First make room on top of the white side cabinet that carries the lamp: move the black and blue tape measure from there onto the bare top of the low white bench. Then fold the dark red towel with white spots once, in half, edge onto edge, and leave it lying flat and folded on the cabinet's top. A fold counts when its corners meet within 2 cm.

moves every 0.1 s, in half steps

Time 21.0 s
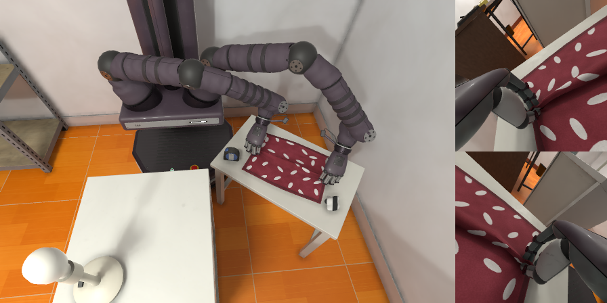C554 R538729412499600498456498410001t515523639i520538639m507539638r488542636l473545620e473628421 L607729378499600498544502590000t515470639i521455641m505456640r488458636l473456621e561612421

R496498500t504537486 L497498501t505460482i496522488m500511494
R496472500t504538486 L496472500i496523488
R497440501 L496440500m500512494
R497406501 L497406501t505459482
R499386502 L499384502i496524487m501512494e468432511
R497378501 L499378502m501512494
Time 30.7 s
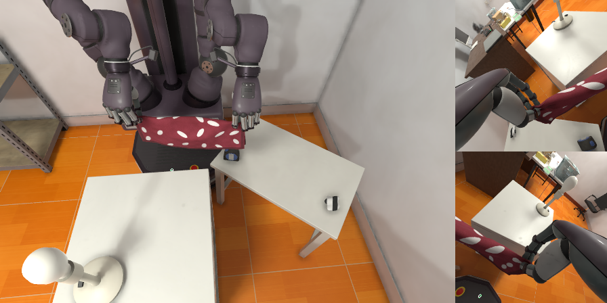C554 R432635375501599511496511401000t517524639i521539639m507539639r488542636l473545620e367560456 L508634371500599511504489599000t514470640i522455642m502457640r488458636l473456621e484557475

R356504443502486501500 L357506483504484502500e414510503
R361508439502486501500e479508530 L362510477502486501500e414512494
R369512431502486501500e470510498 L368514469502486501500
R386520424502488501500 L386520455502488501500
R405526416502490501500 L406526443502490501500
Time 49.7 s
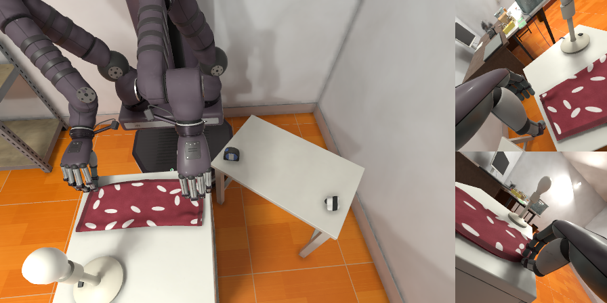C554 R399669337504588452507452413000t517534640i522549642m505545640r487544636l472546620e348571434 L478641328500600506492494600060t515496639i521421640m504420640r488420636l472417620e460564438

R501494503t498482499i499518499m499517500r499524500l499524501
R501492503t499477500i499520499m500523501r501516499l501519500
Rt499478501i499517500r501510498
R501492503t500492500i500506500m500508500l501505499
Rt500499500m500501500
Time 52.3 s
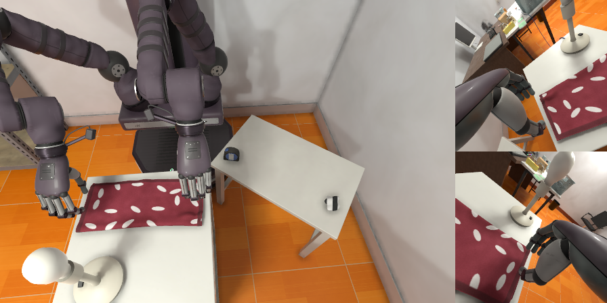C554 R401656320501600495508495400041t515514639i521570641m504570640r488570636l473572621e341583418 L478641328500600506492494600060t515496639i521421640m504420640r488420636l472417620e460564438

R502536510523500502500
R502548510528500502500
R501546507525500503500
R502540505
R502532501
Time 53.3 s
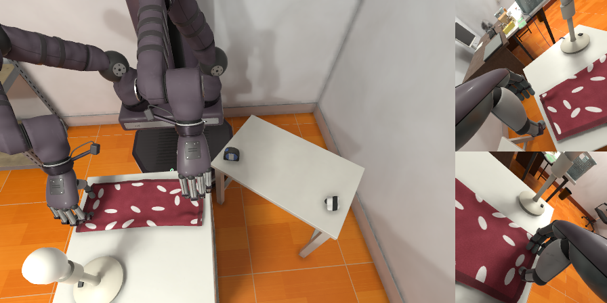C554 R401668321499599510508510401041t515514639i521570641m504570640r488570636l473572621e340590409 L478641328500600506492494600060t515496639i521421640m504420640r488420636l472417620e460564438

R503500490
R503500488
R502498487
hold
hold
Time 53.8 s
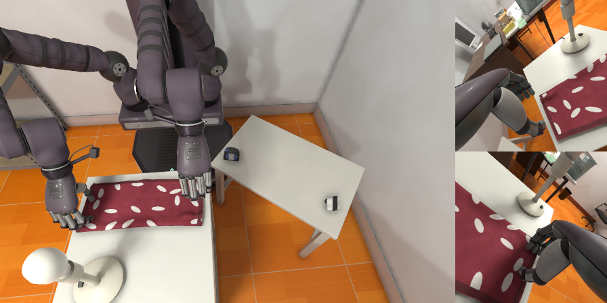C554 R401668319499599510508510401041t515514639i521570641m504570640r488570636l473572621e340592407 L478641328500600506492494600060t515496639i521421640m504420640r488420636l472417620e460564438

hold
hold
R500498509
R500498518
R500498522
R499498520
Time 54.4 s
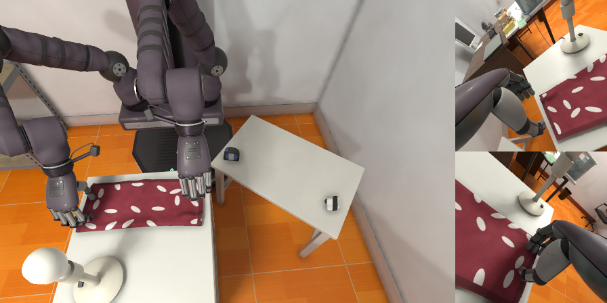C554 R401668320499599510508510401041t515514639i521570641m504570640r488570636l473572621e340591408 L478641328500600506492494600060t515496639i521421640m504420640r488420636l472417620e460564438

R499500511
R501502503
R503502495
R503502490
R503500490
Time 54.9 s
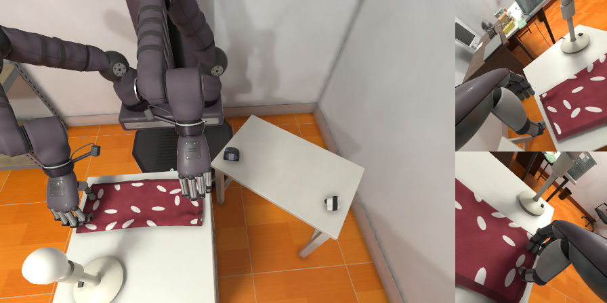C554 R401669320499599510508510401041t515514639i521570641m504570640r488570636l473572621e340591408 L478641328500600506492494600060t515496639i521421640m504420640r488420636l472417620e460564438

R503500490
hold
R502498496
hold
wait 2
R501476503t500512500i500488500m500489500r500489500l500488500
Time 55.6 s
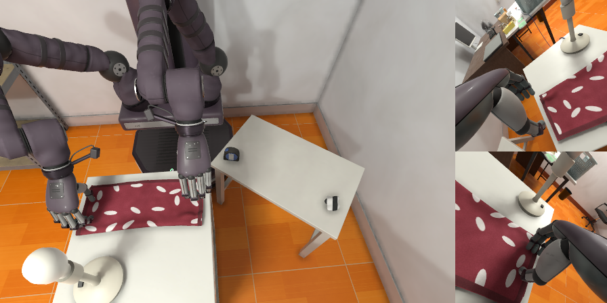C554 R401669319499599510508510401041t515514639i521569641m504570640r488570636l473572621e340592407 L478641328500600506492494600060t515496639i521421640m504420640r488420636l472417620e460564438

R500454509496500500500
R496446527483500498500t500511500i500488500m500488500r500488500l500488500
R493456550468500498500t500509500m500495500r500495500
R488474570457502497500t500503500i500495500m500495500r500495500l500495500
R490488580452500494500t500503500m500496500r500496500
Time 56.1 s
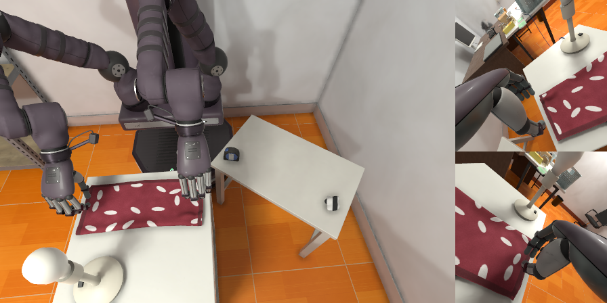C554 R400661324500600497508497400012t515529640i521555641m504556640r487556636l473558621e341582419 L478641328500600506492494600060t515496639i521421640m504420640r488420636l472417620e460564438

R492498576458500495500t500502499i500497499m500499500
R494504566464498496500t501512496i499493497m500497498
R497506556470498497500t500503499i500498499m500499499
R495506551475500497500t501509498i499495499m500497499
R493508550477500498500t501512496i499493497m500496499
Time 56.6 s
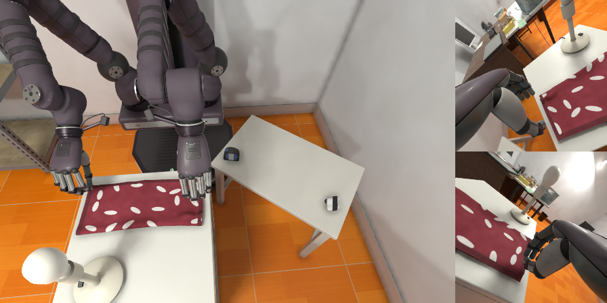C554 R399661335502596471508471405000t515536638i521549639m504552639r487553636l473556621e358564440 L478642328500600506492494600060t515496639i521421640m504420640r488420636l472417620e460564438

R493506546477500498500t501514496m500496499
R494506544477500498500t500493502i501504501m500502501
R499504539475500497500m500503502
R500516531479500497500
R503530521484500497500t500496501i500501501
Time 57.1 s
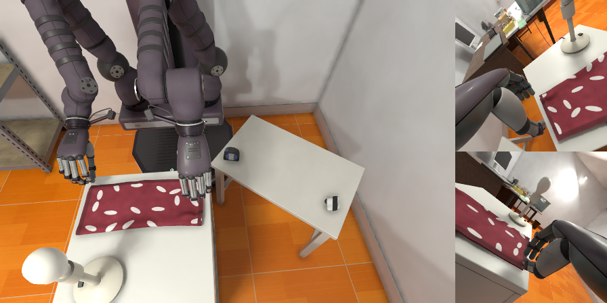C554 R398663342503591458507458409004t515533639i521552640m504552640r487553636l473556621e370559447 L478641328500600506492494600060t515496639i521421640m504420640r488420636l472417620e460564438

R501536512490500497500
R502534505
R501526503
R502520501
hold
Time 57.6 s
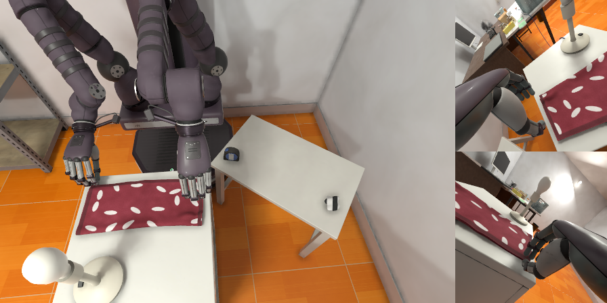C554 R398669343504588453507453412006t515531639i521552641m504552640r487553636l473556621e360563440 L478641328500600506492494600060t515496639i521421640m504420640r488420636l472417620e460564438

R502506501
hold
hold
hold
R500498496
R501498489
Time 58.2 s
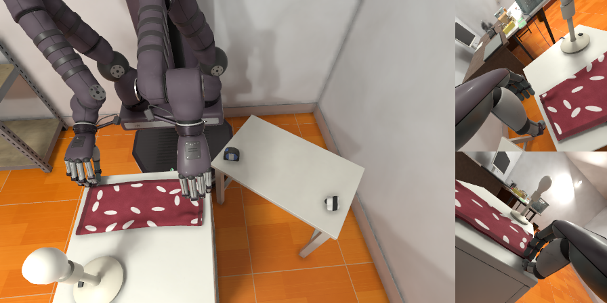C554 R398670343504588453507453412006t515531639i521552641m504552640r487553636l473556621e358564438 L478641328500600506492494600060t515496639i521421640m504420640r488420636l472417620e460564438

R502498483
R502498483
R503500484
R503498484
R503498484
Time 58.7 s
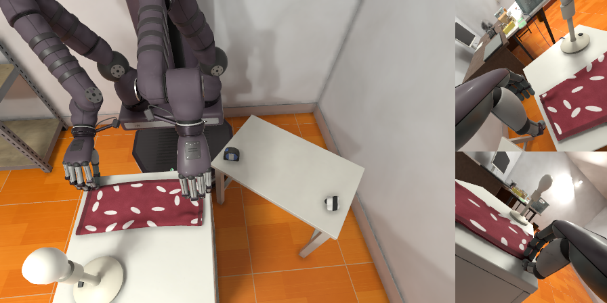C554 R398670339504588453507453412006t515531639i521552641m504552640r487553636l473556621e355566436 L478641328500600506492494600060t515496639i521421640m504420640r488420636l472417620e460564438

R503498486
hold
hold
hold
hold
R501498498498500499500
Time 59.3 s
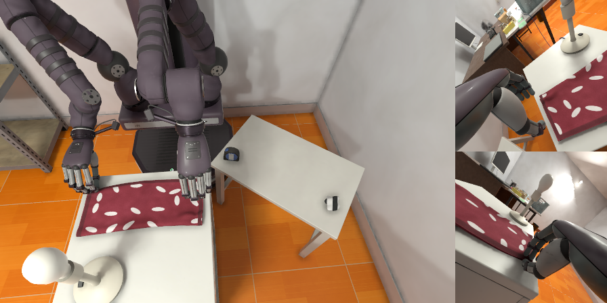C554 R399670337504588453507453412006t515531639i521552641m504552640r487553636l473556621e354567434 L478641328500600506492494600060t515496639i521421640m504420640r488420636l472417620e460564438

R501498498496500500500
R502498496494500499500
hold
R501498498496500500500
hold
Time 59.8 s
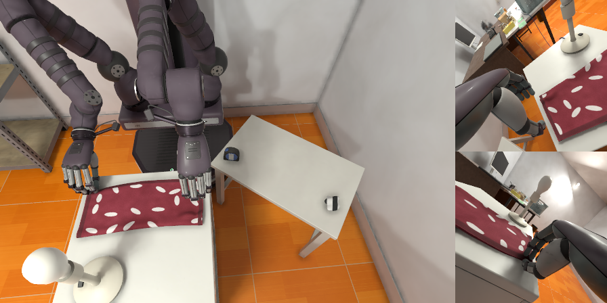C554 R399670337504587451507451413006t515531639i521552641m504552640r487553636l473556621e353568433 L478641328500600506492494600060t515496639i521421640m504420640r488420636l472417620e460564438

hold
hold
R500498496513500502500t500494500i500507500m500506500r500506500l500506500
R501498489525500503500t500484500i500516500m500516500r500511500l500511500
R501496485531500504500t500482500r500511500
R504494487530500503500t499481501r500511500l500510500
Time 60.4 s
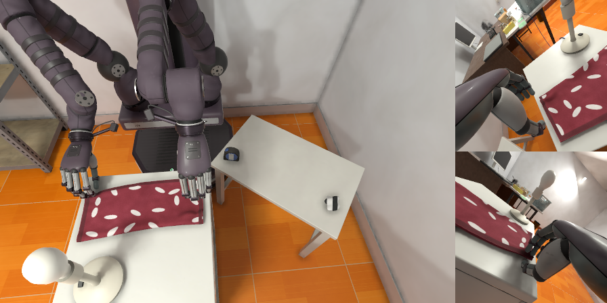C554 R398670335503591459507459409025t516526638i521565641m504565640r487563636l473565621e354567433 L478641328500600506492494600060t515496639i521421640m504420640r488420636l472417620e460564438

R505496489526498502500t499482501l500507500
R505498489521498502500t498483501
R505500489518498500500t499485501
R503500488515500501500
R503502490513500500500
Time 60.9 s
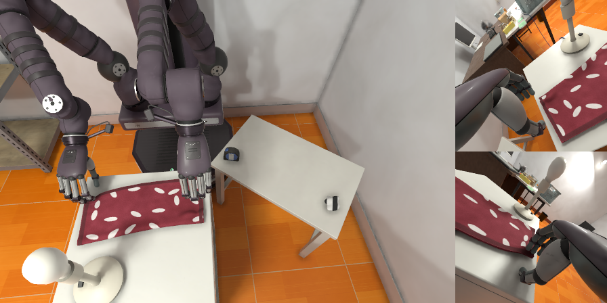C554 R399670333502596473507473404040t515513639i521568641m504568640r487569636l473572621e355567432 L478642328500600506492494600060t515496639i521421640m504420640r488420636l472417620e460564438

R503502490511500501500t499492501
R502502492509500500500t500494501
R503502495506500501500t500496501
Rt501499501
R500502500t501502500
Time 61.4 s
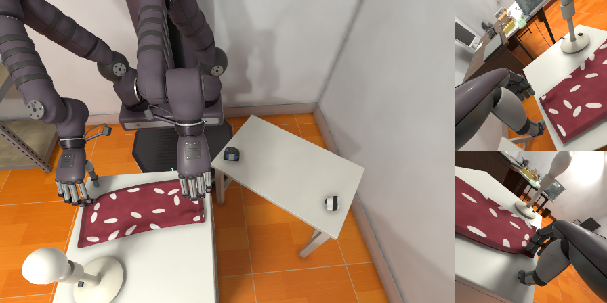C554 R399670332502598479507479403045t514508640i521568641m504568640r487569636l473572621e353569430 L478641328500600506492494600060t515496639i521421640m504420640r488420636l472417620e460564438

Rt501503500
R499502502500500500500t502504500
Rt502505500
Rt502506500
Rt501505500
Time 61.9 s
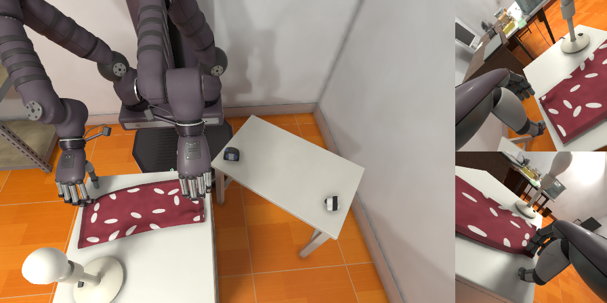C554 R399670332502598479508479402040t516513640i521568641m504568640r487569636l473572621e353569430 L478642328500600506492494600060t515496639i521421640m504420640r488420636l472417620e460564438

Rt500504500
Rt500506500i500495500m500495500r500495500l500495500
R501498498504500502500t499505500
R502496496508500502500t499505500i500495500m500495500r500495500l500495500
R502494492513500502500t499504500i500495500m500495500r500495500l500495500
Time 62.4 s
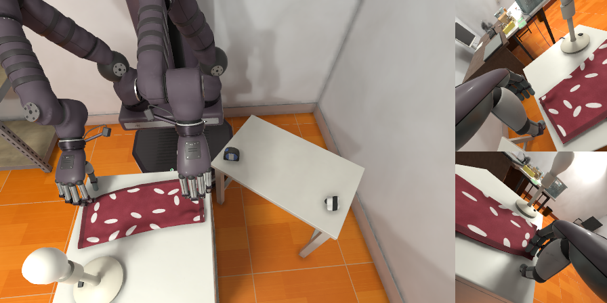C554 R399670332501598482508481402027t515521640i521563641m504563640r487564636l473567621e353569429 L478641328500600506492494600060t515496639i521421640m504420640r488420636l472417620e460564438

R501494489517500502500t500504500i500495500m500495500r500495500l500495500
R502496487519500503500t500504500i500495500m500495500r500495500l500495500
R502496487519500503500t500505500i500495500m500495500r500495500l500495500
R503498488517498502500t500505500i500495500m500495500r500495500l500495500
R504498491513498500500t500505500i500495500m500495500r500495500l500495500
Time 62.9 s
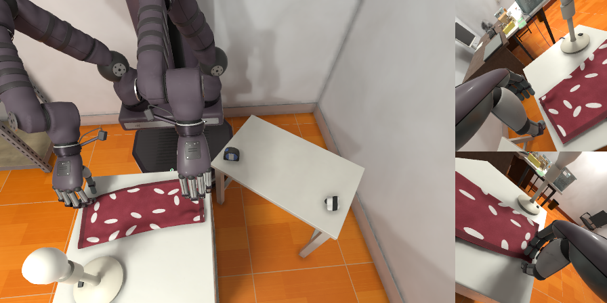C554 R399670330500600493508493401012t515528640i521554641m504555640r487556636l473558621e349573425 L478641328500600506492494600060t515496639i521421640m504420640r488420636l472417620e460564438

R504498493t500505500i500495500m500495500r500495500l500495500
R504498493t500505500i500495500m500495500r500495500l500495500
R503498495500500500500t500505500i500495500m500495500r500495500l500495500
R502498492497500501500t500505500i500495500m500495500r500495500l500495500
R501498494496500500500t500505500i500495500m500495500r500495500l500495500
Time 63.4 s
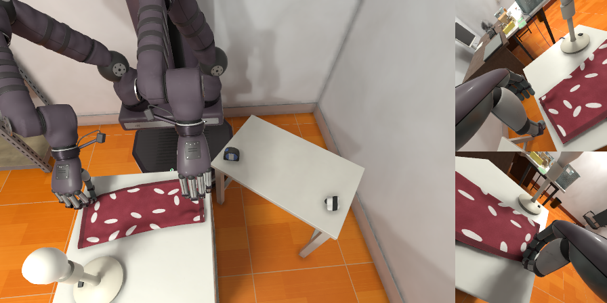C554 R399670328501600495508495400000t515535640i521547641m504547641r487548636l473551621e347575422 L478641328500600506492494600060t515496639i521421640m504420640r488420636l472417620e460564438

R501498494494500499500t500505500i500494500m500495500r500495500l500495500
R501500498485502499500t500506500m500495500r500495500l500495500
R500500504477502498500t500507499
R500502509468502498500t501514495i499492496m500496498
R501502512466500497500t503529488i497484492m501492496
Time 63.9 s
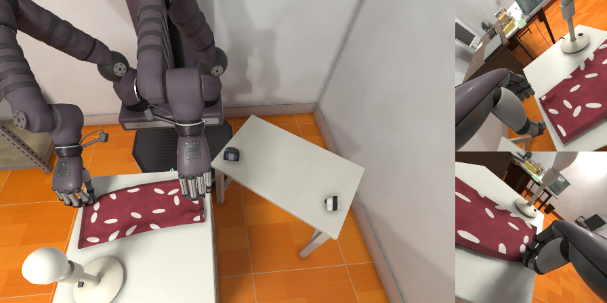C554 R399670327501598483507483402000t515538640i522545642m504543641r487543636l473545621e350572425 L478641328500600506492494600060t515496639i521421640m504420640r488420636l472417620e460564438

R499504511463498498500t505540479i495477487m501489493
R499504511462498495500t506539479i495476486m501488493
R500504509462500495500
R503502508462500495500t506530483i495478487
R505500504473500496500i495478487
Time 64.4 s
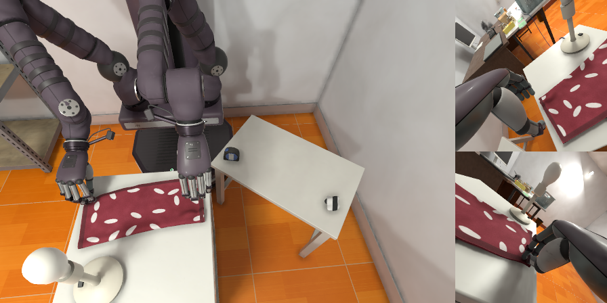C554 R399671328503592460507460409000t514548637i522543641m504542641r487543636l473545621e353570427 L478641328500600506492494600060t515496639i521421640m504420640r488420636l472417620e460564438

R505498503
R504498500492500498500
hold
R502498501
hold
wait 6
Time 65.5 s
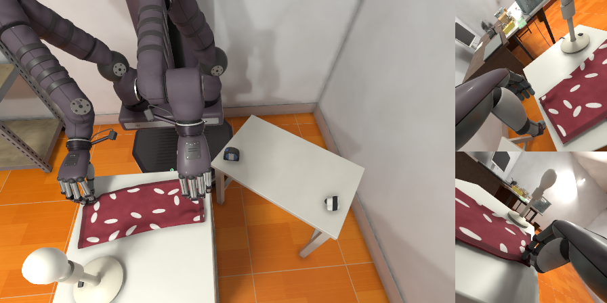C554 R399671328504589455507455411000t514548637i522543641m504543641r487543636l473545621e351571427 L478641328500600506492494600060t515496639i521421640m504420640r488420636l472417620e460564438

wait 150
L478500494495514502500t500492500i500509500m500509500r500510500l500510500
L455502487489530504500t500489500i500512500m500512500r500512500l500513500
L434504481487542505500i500512500m500512500r500512500l500512500
L428504478484546506500t500494500i500510500m500511500l500505500
L426504477484548506500t500496500i500504500m500505500r500505500l500505500
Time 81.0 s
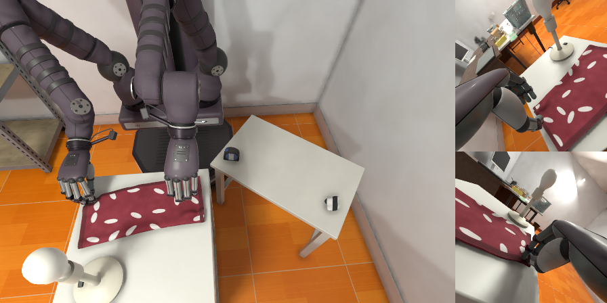C554 R399671328504589455507455411000t514548637i522543641m504543641r487543636l473545621e351571427 L470642325498600500510500599036t515485639i521434640m504434640r488433636l472430620e466563438

L425504477482550505500t500496500i500504500m500504500r500505500l500504500
L425504477481550506500t500498500e553496477
L423504476481550506500t500496500e541502471
L419506474483548507500t500498500e527510464
L416510472483548507500t500490498i500505498m500503499e517514457
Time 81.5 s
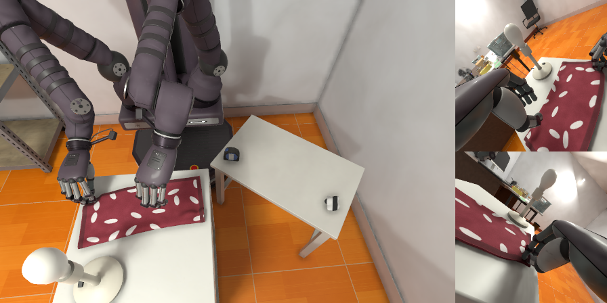C554 R399671328504589455507455411000t514548637i522543641m504543641r487543636l473545621e351571427 L455644320493599491542511590027t515480640i521438640m504438640r488438636l472434620e474562433

L408516469482548509500t500497500i500502500m500501500e508520448
L401520465481548511500t500490498i500505499m500503499e499526439
L394528462482546514500t500503501i500497501m500499501e482536431
L389534459482544514500e467546426
L386540455484540514500e450556424
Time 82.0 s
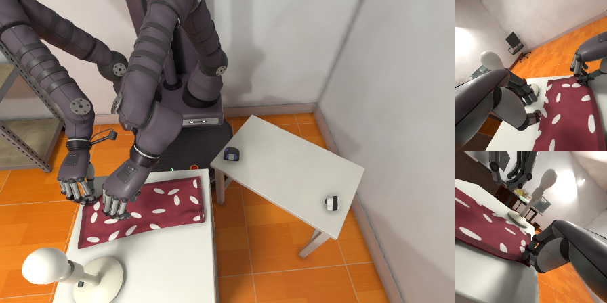C554 R399671328504589455507455411000t514548637i522543641m504543641r487543636l473545621e351571427 L435648313483597483566524571021t515475639i521440640m504439640r488438636l472434620e472567422

L384544455486536515500e439564424
L385546453488532516500e430574425
L387548454488530516500e426580428
L396544458488528516500e429582436
L410540465489524514500e437578447
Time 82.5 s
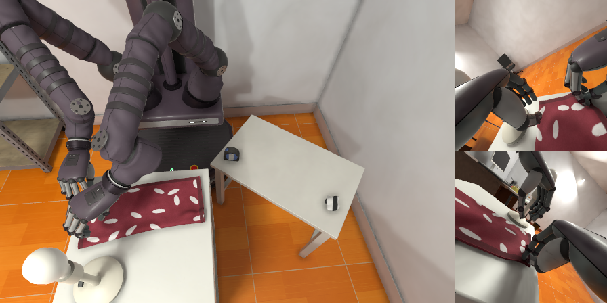C554 R399671328504589455507455411000t514548637i522543641m504543641r487543636l473545621e351571427 L412657305470593481577535553024t515477639i521438640m504439641r488438636l472434620e459581409

L438526476491518509500e458558464
L466514488495510506500e477534480
hold
hold
hold
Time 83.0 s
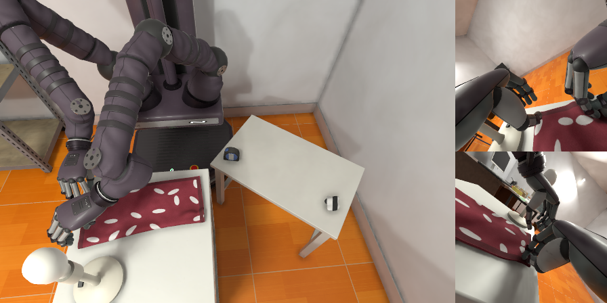C554 R399671328504589455507455411000t514548637i522543641m504543641r487543636l473545621e351571427 L404660302465591480579541545024t515477639i521438640m504439641r488438636l472434620e453588405

hold
hold
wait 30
R501500503 L493518501e487514496
L485536499e475526492
R502502501 L484544501e469532491
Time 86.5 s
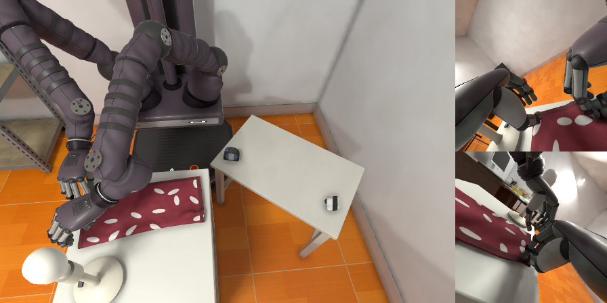C554 R399671328504589455507455411000t514548637i522543641m504543641r487543636l473545621e351571427 L403662302464591480579541545024t515477639i521438640m504439641r488438636l472434620e452589404

L491538500e472528493
R502500501 L499524497e479524492
L504512491e484522492
L504502487e488520492
L504500487e489520490
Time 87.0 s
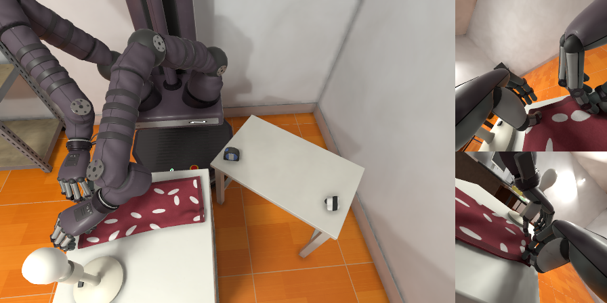C554 R399671328504589455507455411000t514548637i522543641m504543641r487543636l473545621e351571426 L401667300464591480579541545024t515477639i521438640m504439641r488438636l472434620e447594403

L504498487e488520492
L505498489e490518493
L504498493
hold
hold
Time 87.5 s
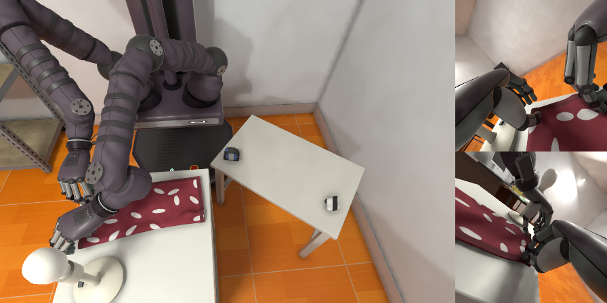C554 R399671328504589455507455411000t514548637i522543641m504543641r487543636l473545621e351571426 L402667298464591480579541545024t515477639i521438640m504439641r488438636l472434620e446597402

hold
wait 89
L501490507
L498482517
L492478539
L485482557e467472549
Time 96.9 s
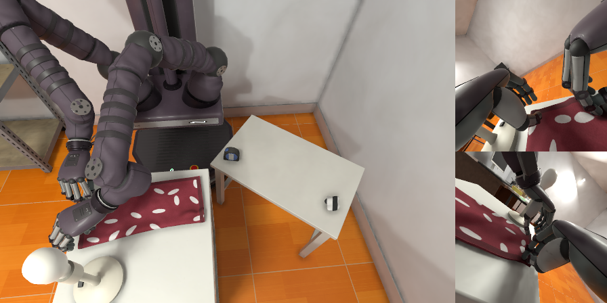C554 R399671328504589455507455411000t514548637i522543641m504543641r487543636l473545621e351571426 L401665301464591480579541545024t515477639i521438640m504439641r488438636l472434620e445595404

L486496556e465480545
L489510541
L497516521
L499516506
L504510497
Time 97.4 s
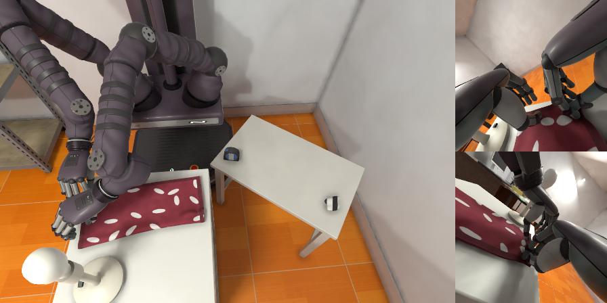C554 R399671328504589455507455411000t514548637i522543641m504543641r487543636l473545621e351571426 L400667307464591480579541545024t515477639i521438640m504439641r488438636l472434620e441593410

L504504491
L505500489
L504498487
L504498487
L504498487
